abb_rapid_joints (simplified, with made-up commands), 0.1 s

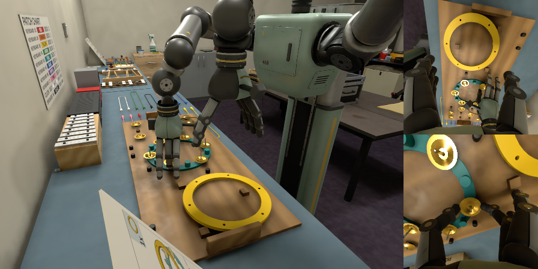R joints 103 -13 -118 57 -68 27 98, 588 98 864, 1 3 -100, 42 91 3, 38, tips 0 -29 145, 23 81 144, 0 26 147, -23 80 144. L joints 136 43 -128 107 -77 29 -34, 510 281 1013, 0 0 -100, 100 0 0, 126, tips 0 76 145, 23 -74 147, 0 -74 147, -23 -74 147. Torso joints 660. Base. Camera 769 685 1239, -39 -81 -43, -90 44 0
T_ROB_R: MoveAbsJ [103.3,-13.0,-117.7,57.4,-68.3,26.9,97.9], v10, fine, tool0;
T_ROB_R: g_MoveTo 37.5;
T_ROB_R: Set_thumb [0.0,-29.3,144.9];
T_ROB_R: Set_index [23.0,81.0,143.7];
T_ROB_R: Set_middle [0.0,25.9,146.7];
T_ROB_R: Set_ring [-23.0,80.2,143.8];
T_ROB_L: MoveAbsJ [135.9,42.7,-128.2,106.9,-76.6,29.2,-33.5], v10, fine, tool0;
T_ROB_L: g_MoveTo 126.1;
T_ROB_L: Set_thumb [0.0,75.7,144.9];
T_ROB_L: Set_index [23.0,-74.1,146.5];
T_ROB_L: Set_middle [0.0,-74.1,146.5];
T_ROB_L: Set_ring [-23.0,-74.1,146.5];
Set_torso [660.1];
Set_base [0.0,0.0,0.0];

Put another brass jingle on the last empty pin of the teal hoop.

T_ROB_R: MoveAbsJ [102.6,-13.1,-118.0,57.0,-67.8,26.4,97.8], v50, fine, tool0;
T_ROB_R: g_MoveTo 23.0;
T_ROB_R: Set_thumb [0.0,-22.4,143.1];
T_ROB_R: Set_middle [0.0,15.9,144.3];
T_ROB_R: Set_ring [-23.0,81.1,143.6];
